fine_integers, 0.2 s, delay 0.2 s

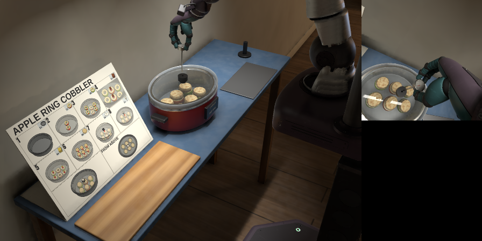R 557 -10 279, -2 -1 -100, 99 -14 -2, 22, tips 16 27 124, 24 65 125, 5 65 126, -10 43 56, -22 42 51. Base. Camera -172 1027 890, 47 -66 -59, -82 -57 -2
55737,-954,27893,-23657,-20541,292,2244,1561,2749,12392,2419,6506,12540,547,6480,12573,-1014,4298,5591,-2190,4192,5073,0,0,0

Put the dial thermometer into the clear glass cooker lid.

55784,-947,27091,-23607,-20508,708,759,1640,3731,12136,2262,5940,12379,630,5979,12416,-1027,4320,5573,-2149,4193,5063,-2,-4,0
